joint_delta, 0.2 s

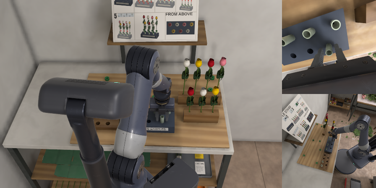R joints 63 38 102 0 40 -18, 237 -350 890, 0 0 -100, -71 -71 0, 34. Torso joints 529. Base. Camera -423 293 2014, 54 -43 -72, -66 -75 -5

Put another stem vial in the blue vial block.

R500490500500510500500
